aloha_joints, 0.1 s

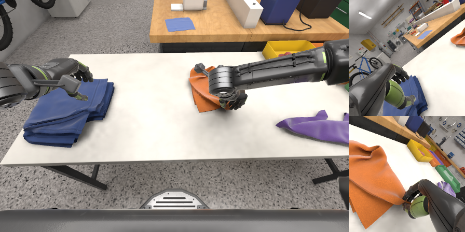R joints 104 33 -120 114 63 -92 136, 470 -203 49, 2 -3 -100, 61 -79 3, 3, tips 14 41 122, 21 58 125, 4 58 124, -13 55 122, -27 56 109. L joints 73 80 -59 144 51 -76 66, 414 263 196, 29 -1 -96, -96 0 -29, 46, tips 15 -17 124, 21 -77 126, 4 -77 125, -13 -78 121, -27 -79 110. Torso joints 351. Base. Head 0 55. Camera 94 1 509, 57 0 -82, 0 -100 0
[1.269, 1.393, -1.037, 2.512, 0.883, -1.325, 1.155, 0.48, 0.015, -0.017, 0.124, 0.021, -0.077, 0.126, 0.004, -0.077, 0.125, -0.013, -0.078, 0.121, -0.027, -0.079, 0.110, 1.812, 0.580, -2.100, 1.983, 1.097, -1.600, 2.368, 0.03, 0.014, 0.041, 0.122, 0.021, 0.058, 0.125, 0.004, 0.058, 0.124, -0.013, 0.055, 0.122, -0.027, 0.056, 0.109, 0.351, 0.000, 0.000, 0.000, -0.001, 0.961]

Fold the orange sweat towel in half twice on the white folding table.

[1.269, 1.393, -1.037, 2.512, 0.883, -1.325, 1.155, 0.48, 0.015, -0.017, 0.124, 0.021, -0.077, 0.126, 0.004, -0.077, 0.125, -0.013, -0.078, 0.121, -0.027, -0.079, 0.110, 1.817, 0.584, -2.096, 1.986, 1.101, -1.600, 2.362, 0.00, 0.016, 0.051, 0.118, 0.021, 0.051, 0.122, 0.004, 0.056, 0.123, -0.013, 0.054, 0.122, -0.027, 0.056, 0.109, 0.351, 0.000, 0.000, 0.000, -0.002, 0.961]
